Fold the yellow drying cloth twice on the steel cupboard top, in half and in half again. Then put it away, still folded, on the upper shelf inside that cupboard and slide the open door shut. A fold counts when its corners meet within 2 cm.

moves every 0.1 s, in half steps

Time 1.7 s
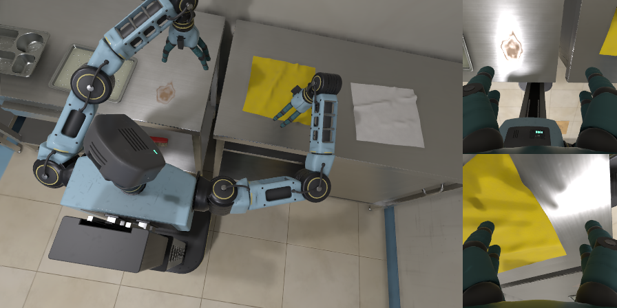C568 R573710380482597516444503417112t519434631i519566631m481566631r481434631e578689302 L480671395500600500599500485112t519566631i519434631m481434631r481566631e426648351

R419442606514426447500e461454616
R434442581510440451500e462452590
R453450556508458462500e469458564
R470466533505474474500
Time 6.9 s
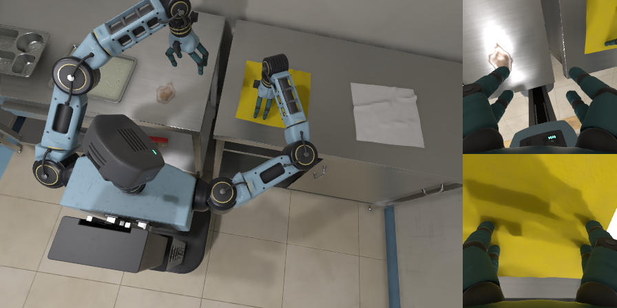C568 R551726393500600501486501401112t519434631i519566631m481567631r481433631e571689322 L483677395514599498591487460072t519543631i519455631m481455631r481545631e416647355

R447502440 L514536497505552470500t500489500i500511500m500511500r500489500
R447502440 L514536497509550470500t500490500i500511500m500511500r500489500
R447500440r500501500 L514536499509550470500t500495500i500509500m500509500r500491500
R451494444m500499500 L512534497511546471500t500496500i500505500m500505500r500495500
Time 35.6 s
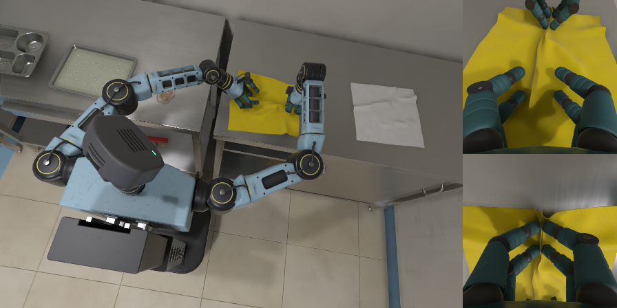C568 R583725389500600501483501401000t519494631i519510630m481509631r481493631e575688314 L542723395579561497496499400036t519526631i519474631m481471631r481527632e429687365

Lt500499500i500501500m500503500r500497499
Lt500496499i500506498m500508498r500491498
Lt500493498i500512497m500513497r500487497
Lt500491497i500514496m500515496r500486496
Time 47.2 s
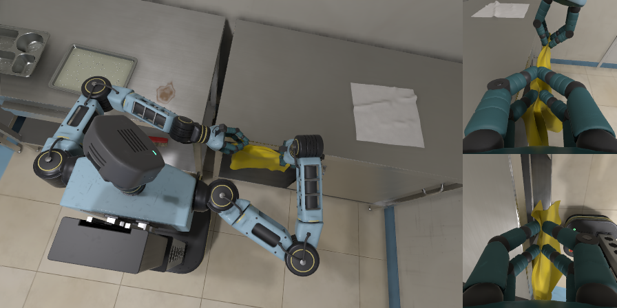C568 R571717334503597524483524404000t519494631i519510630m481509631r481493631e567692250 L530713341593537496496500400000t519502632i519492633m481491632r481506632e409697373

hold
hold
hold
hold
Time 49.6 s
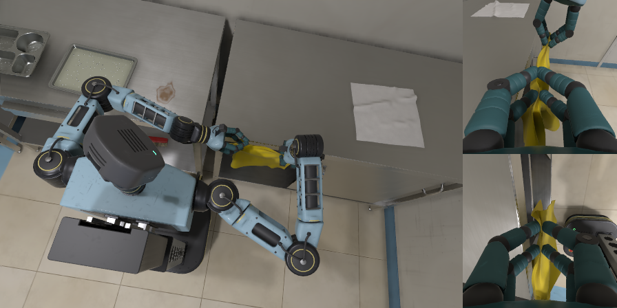C568 R571717334503597524483524404000t519494631i519510630m481509631r481493631e567692250 L530713341593537496496500400000t519502632i519492633m481491632r481506632e409697373

hold
hold
hold
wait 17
R501506518494500500500 L501506518
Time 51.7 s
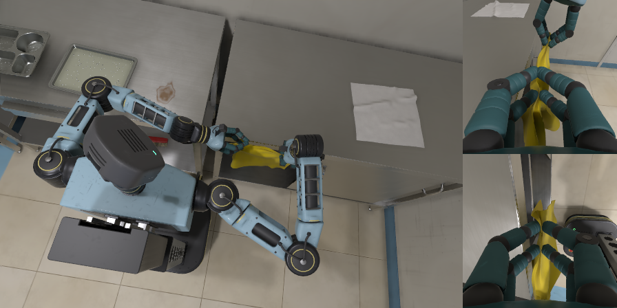C568 R571717334503597524483524404000t519494631i519510630m481509631r481493631e567692250 L530713341593537496496500400000t519502632i519492633m481491632r481506632e409697373

R506514540488500501500 L504514538
R509520562482500503500 L509520560
R512524576480500503500 L513524571
R514518579482500503500 L516518577
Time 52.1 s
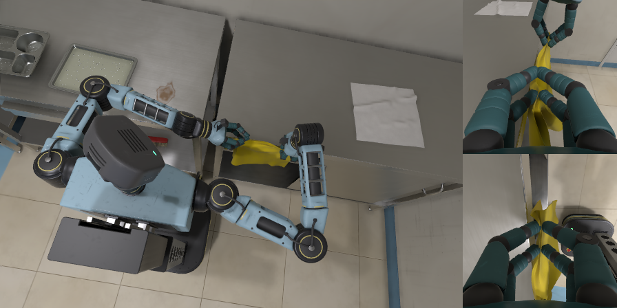C568 R573720341502599516483516403000t519494631i519510630m481509631r481493631e573689260 L531716348593538496496500400000t519502632i519492633m481491632r481506632e407696373

R516512581484500501500 L518514579
R518506583488500501500 L518506581
R520504585490500500500 L518504581
R520504585492500500500 L518502583
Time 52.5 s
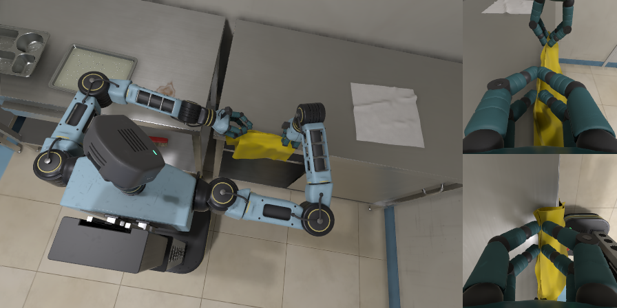C568 R576722354500600507483507402000t519494630i519510630m481509631r481493631e578687277 L535718361593538496496499400000t519502632i519492633m481491632r481506632e408690374

R518504585494500498500 L518500585e528424489
R516502585494500498500 L518498587e524464491
R516502585496500498500 L516496589e520530497
R516502585496500498500 L516498589
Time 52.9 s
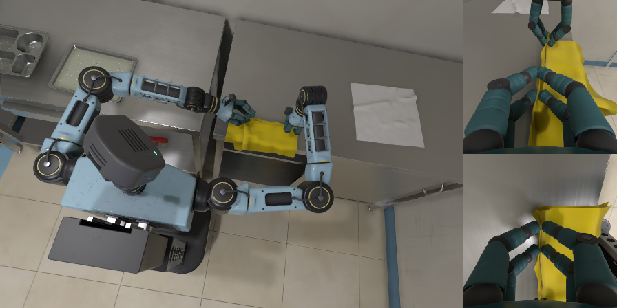C568 R579722368500600503483503402000t519494630i519510630m481509631r481493631e579688292 L538718374593538496496500400000t519502632i519492633m481491632r481506632e411684373

R516502585496500498500 L514502585
R514504577496500498500 L512504578
R511502568496500500500 L509504566
R508500546 L506502544
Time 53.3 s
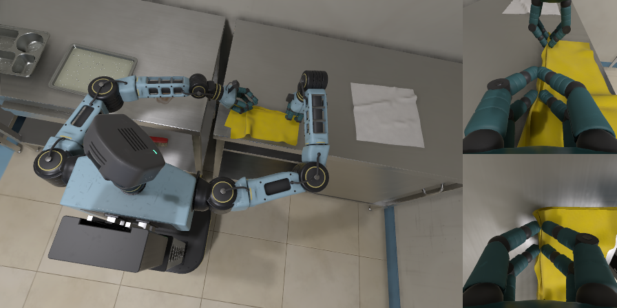C568 R582723380499600500483500401000t519494630i519510630m481509631r481493631e577688306 L541719387593538496496499400000t519502632i519492633m481491632r481506632e415696372

hold
R500498508
R498498500502500498500
hold
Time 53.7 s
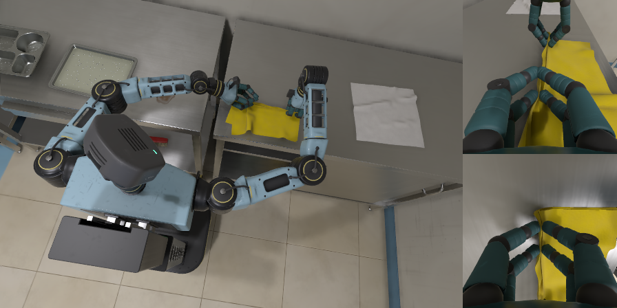C568 R582723384499600500483499401000t519494630i519510630m481509631r481493631e576688310 L541719390593537496496500400000t519502632i519492633m481491632r481506632e416698371

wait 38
Lt500481489i500530482m500530482r500471482
L496498498t500485491i500524486m500524486r500476486
Lt500487493i500520489m500520489r500480489
L494498498t500489495i500517492m500517492r500483492
L492498498t500490496i500515493m500515493r500485493
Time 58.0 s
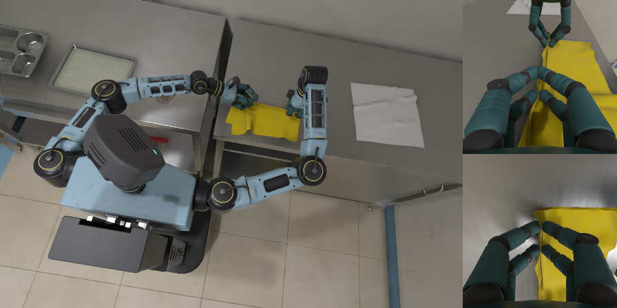C568 R582723384500600500483500401000t519494630i519510630m481509631r481493631e576688310 L541719390593537496496500400000t519502632i519492633m481491632r481506632e416698371

L488498499t500492496i500514494m500514494r500487494
L484498501t500492496i500512494m500512495r500488495
L482498501i500512495r500489495
L478498501t500493497i500511495m500511496r500490496
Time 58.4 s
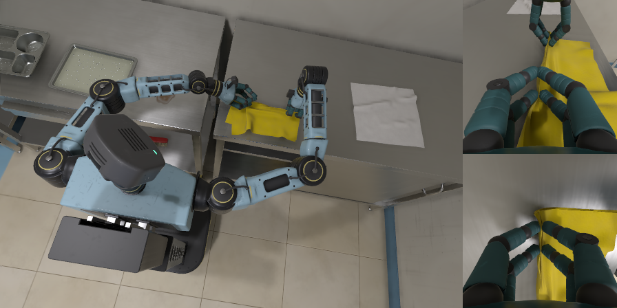C568 R582723384500600500483500401000t519494630i519510630m481509631r481493631e576688310 L539719391593537496496500400000t519503632i519491633m481490632r481506632e414698372

L476498501m500510496
L476498501i500510496r500490496
L476498501r500490496
L480498501t500494497m500509496
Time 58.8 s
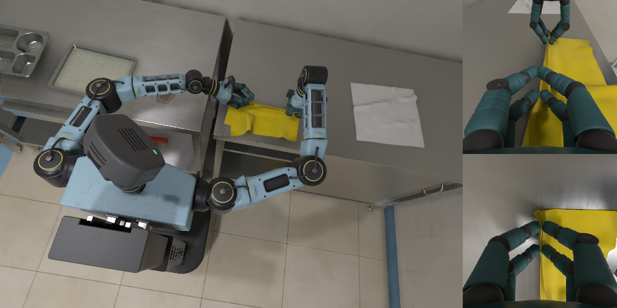C568 R582723384500600500483500401000t519494630i519510630m481509631r481493631e576688310 L537719391593537496496500400000t519503632i519491633m481491632r481507633e411698372

hold
hold
hold
hold
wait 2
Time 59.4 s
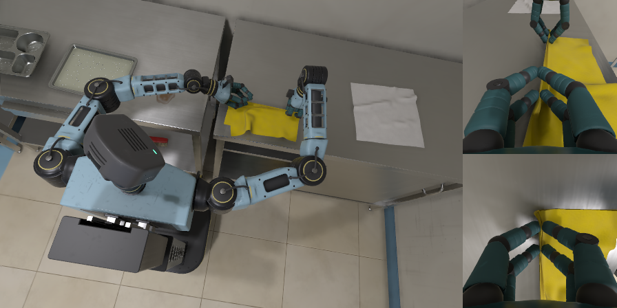C568 R582723384500600500483500401000t519494630i519510630m481509631r481493631e576688310 L535719391593537496496500400000t519503632i519491633m481492632r481508633e410698373

Lm500508497
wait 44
Li500509496m500507497r500491496
Lt500495498
L492498500i500508497m500506497r500492496
hold
L488498501m500506498r500493497
L486498501t500495498i500507497m500506498
L482498501m500505498
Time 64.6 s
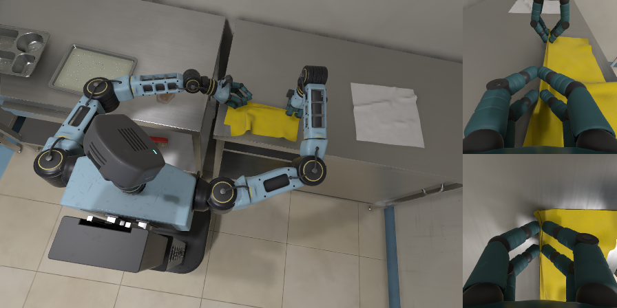C568 R582723384500600500483500401000t519494630i519510630m481509631r481493631e576688310 L535719391593537496496500400000t519503632i519491633m481491632r481507633e409698373

L480498501
L480498501
R500498498 L480498501
L482498501t500496498
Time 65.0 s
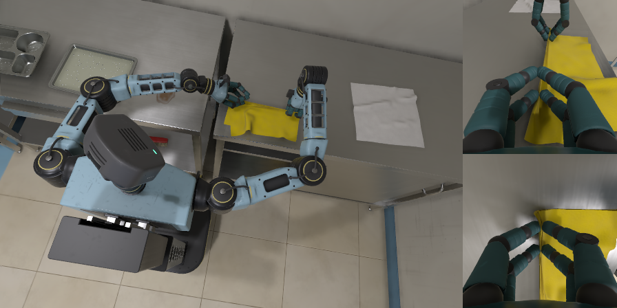C568 R582723384500600500483500401000t519494630i519510630m481509631r481493631e576688310 L532719392593537496496500400000t519503632i519491633m481491633r481507633e407698373

L482498501
hold
hold
hold
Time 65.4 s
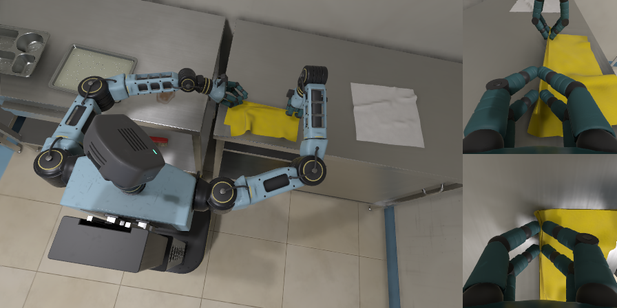C568 R582723384500600500483500401000t519494630i519510630m481509631r481493631e576688310 L531719392593537496496500400000t519503632i519491633m481491632r481507633e405698374

hold
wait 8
L500500508
L503502518t500493497i500512495m500510496r500489495
L507504528t500491495i500515493m500513494r500486493
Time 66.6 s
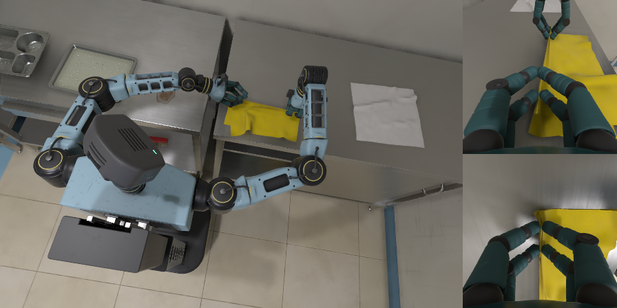C568 R582723384500600500483500401000t519494630i519510630m481509631r481493631e576688310 L531719393593537496496500400000t519503632i519491633m481491632r481507633e406699373

L507504532
L509504532t500491496m500513494
L507502530
L505502520
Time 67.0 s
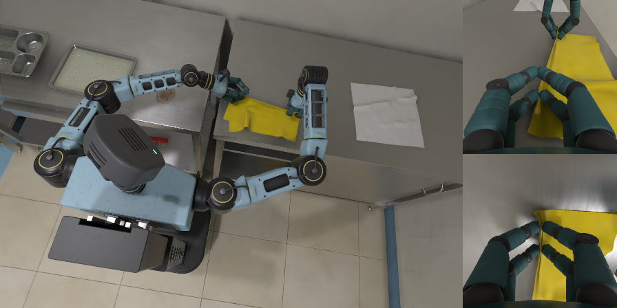C568 R582723384500600500483500401000t519494630i519510630m481509631r481493631e576688310 L533720398593537496496500400000t519503632i519492632m481492632r481507633e410701372

hold
hold
hold
hold
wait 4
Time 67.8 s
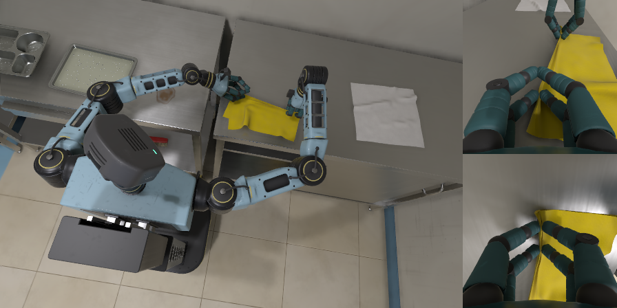C568 R582723384500600500483500401000t519494630i519510630m481509631r481493631e576688310 L533720400593537496496500400000t519503632i519491632m481492632r481507633e411702372

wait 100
Lt500492496i500514494m500512494
Lt500501498i500505496m500504496r500496496
L498496498t500515500i500490499m500490499r500511499
Lt500519500i500481499m500482499r500520499
Lt500521500i500481500m500481500r500521500
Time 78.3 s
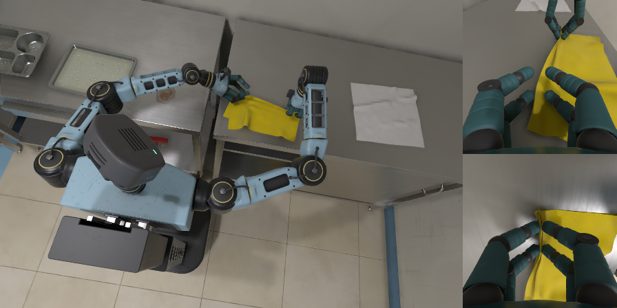C568 R582723384500600500483500401000t519494630i519510630m481509631r481493631e576688310 L533720400593537496496500400021t519518632i519481632m481481631r481519632e411701372

Lr500514500
Lm500494500
Lr500502500
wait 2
L496494496
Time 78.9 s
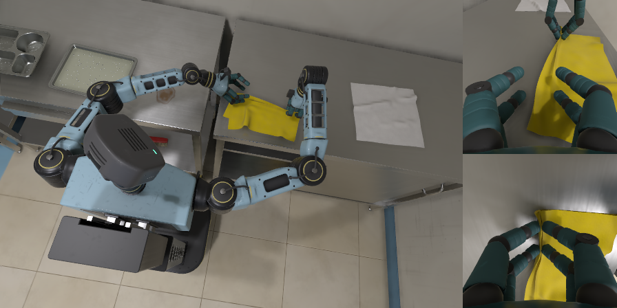C568 R582723384500600500483500401000t519494630i519510630m481509631r481493631e576688310 L533720400593537496496500400039t519527631i519472631m481472631r481528632e411701372

L492478492500506502500
L483464487502512502500
L471464475502524504500
L460476466502534506500
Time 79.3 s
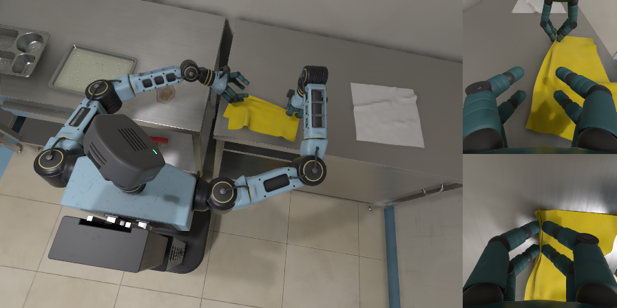C568 R582723384500600500483500401000t519494630i519510630m481509631r481493631e576688310 L532716398592538492491500400039t519527631i519472631m481472631r481528632e410700372

L452492460502542504500
L450502456502546502500
L450508454502546500500
L450510454500546496500
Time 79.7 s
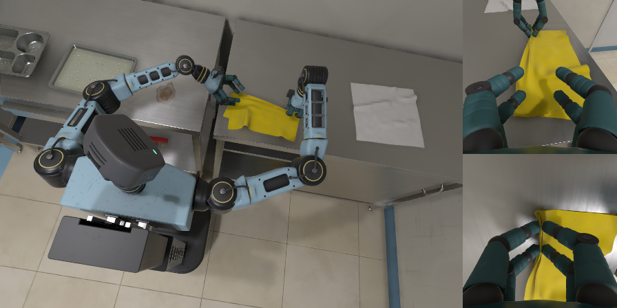C568 R582723384500600500483500401000t519494630i519510630m481509631r481493631e576688310 L524716392587541472469501405039t519528631i519472631m481472631r481528632e408702372

L452512456500544494500
L456512462498540492500
L469508473
L481504485
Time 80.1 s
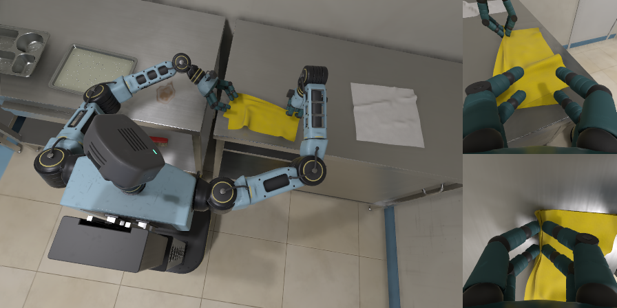C568 R582723384500600500483500401000t519494630i519510630m481509631r481493631e576688310 L518717385581538455450502413039t519528631i519472631m481472631r481528632e407706372

hold
L496500496500504500500
hold
hold
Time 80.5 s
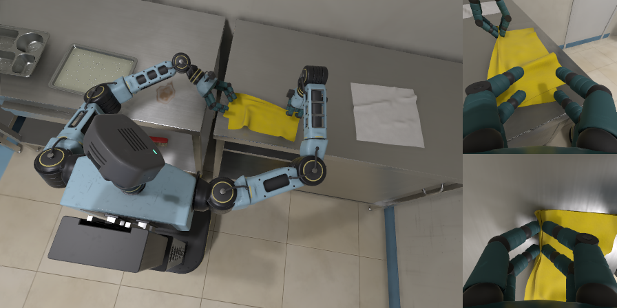C568 R582723384500600500483500401000t519494630i519510630m481509631r481493631e576688310 L517718385579537452448502415039t519528631i519472631m481472631r481528632e408706372

hold
hold
L504504498
L508512498498500502500
L512518497
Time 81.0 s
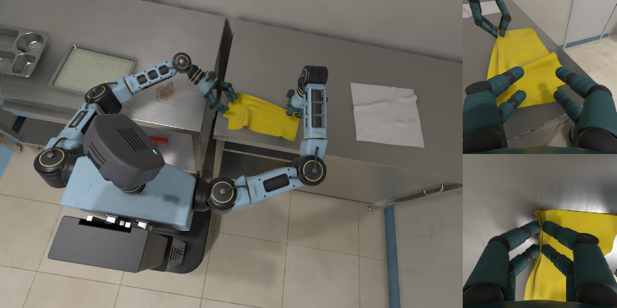C568 R582723384500600500483500401000t519494630i519510630m481509631r481493631e576688310 L518718385579537452447502415039t519528631i519472631m481472631r481528632e409706371

L512520497496500502500
L506520498
L502516498
L500512498
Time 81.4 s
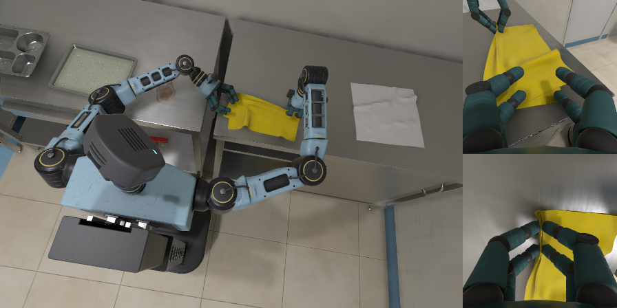C568 R582723384500600500483500401000t519494630i519510630m481509631r481493631e576688310 L519722385579537451447500415039t519528631i519472631m481472631r481528632e411707371

hold
hold
hold
L498500498502500498500
L498502496504500498500
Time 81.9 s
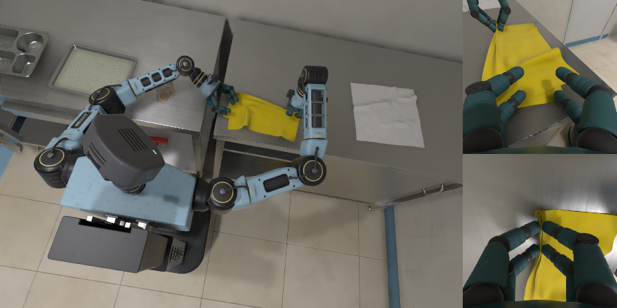C568 R582723384500600500483500401000t519494630i519510630m481509631r481493631e576688310 L520722385579537451447500415039t519528631i519472631m481472631r481528632e411707370

hold
hold
Lr500500499
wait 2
L498500502500496500500t500512500i500489500m500487500r500513500
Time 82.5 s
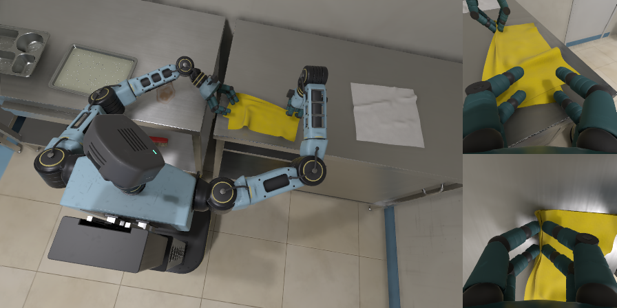C568 R582723384500600500483500401000t519494630i519510630m481509631r481493631e576688310 L520723385579537452447502415039t519528631i519472631m481472631r481528631e411708370

L498500504500492500500i500488500m500484500r500516500
L498500506500490500500m500483500r500516500
L498502506498490500500m500487499r500513499
L498500508500490500500m500491499
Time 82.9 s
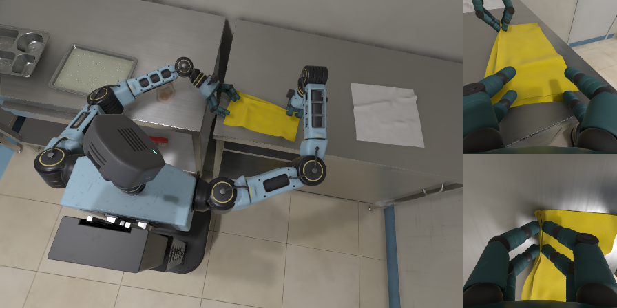C568 R582723384500600500483500401000t519494630i519510630m481509631r481493631e576688310 L520723386581537455451502413062t519539631i519461631m481458631r481542631e409708371

L498500508500490500500
L498500508500490500500r500502500
L498500506m500498500
L498500504498494500500m500500501r500499501
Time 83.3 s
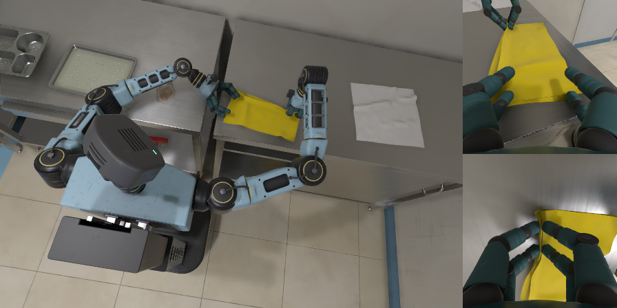C568 R582723384500600500483500401000t519494630i519510630m481509631r481493631e576688310 L520723387583537459455501411063t519539631i519460631m481454630r481546630e408708371

Lm500501501r500498501
Lm500502500r500497501
Lm500502500r500496501
Lm500503500r500496500
Lm500504500r500496500
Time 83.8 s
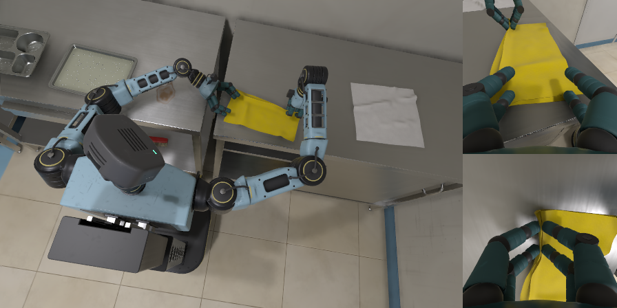C568 R582723384500600500483500401000t519494630i519510630m481509631r481493631e576688310 L520723387584537460457501410063t519539631i519460631m481457631r481542631e407708371

Lm500504500r500496500
Lm500504500
Lm500504500r500497500
Lm500504500
Lm500504500
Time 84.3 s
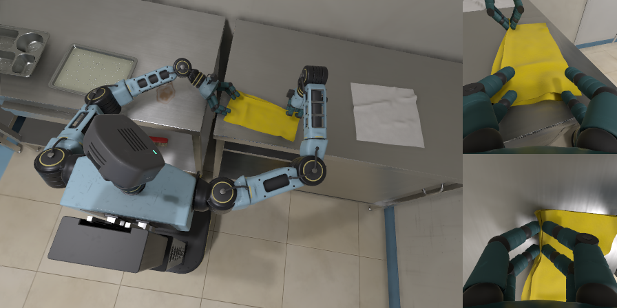C568 R582723384500600500483500401000t519494630i519510630m481509631r481493631e576688310 L520723387584537460457501410063t519539631i519460631m481460631r481539631e407708371

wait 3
L498502498502500498500r500500499
L498502498504500498500m500502501r500501500
hold
hold
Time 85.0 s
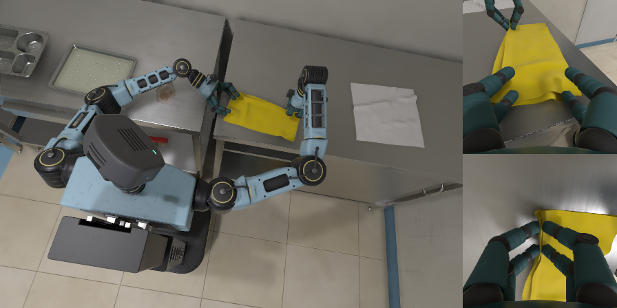C568 R582723384500600500483500401000t519494630i519510630m481509631r481493631e576688310 L520723387584537461457502410063t519539631i519460631m481461631r481539631e407709371

L498502500502500500500m500501500
hold
Lm500500499r500501500
Lm500499500
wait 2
Lm500499500r500501500
Lt500512500i500488500m500486500r500514500
L498502500500498500500t500513500i500487500m500482500r500518500
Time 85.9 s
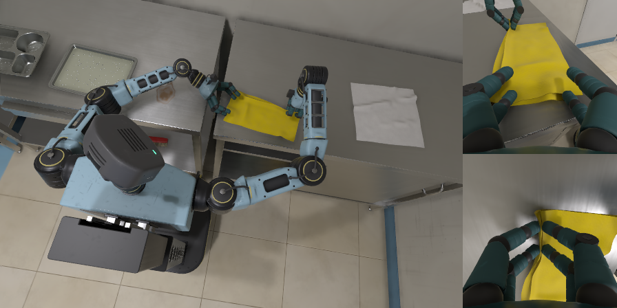C568 R582723384500600500483500401000t519494630i519510630m481509631r481493631e576688310 L520723387584537461457503410074t519545632i519455632m481456632r481544631e407709371

L498502502m500482499r500519499
L498502502500496500500m500487498r500515498
L498502502r500511498
L498502502500496500500
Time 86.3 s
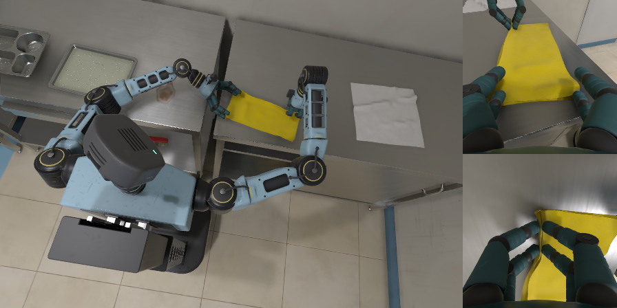C568 R582723384500600500483500401000t519494630i519510630m481509631r481493631e576688310 L520723388585537462458502409088t519552631i519448631m481442630r481557631e407709371

L498502504m500498499
L498502504500496500500m500500499r500503499
L498502504m500501500r500502499
L498502504m500502500r500500499
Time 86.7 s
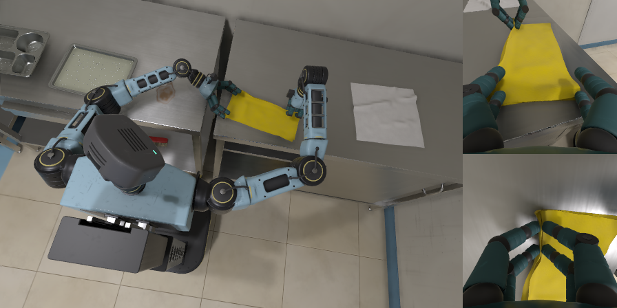C568 R582723384500600500483500401000t519494630i519510630m481509631r481493631e576688310 L520723389585537463460502409088t519552631i519448631m481443630r481559630e407709371

Lm500502500r500498500
Lm500503501r500497501
L498502502500498500500r500495501
Lm500503501r500494502
Lm500503501r500494502
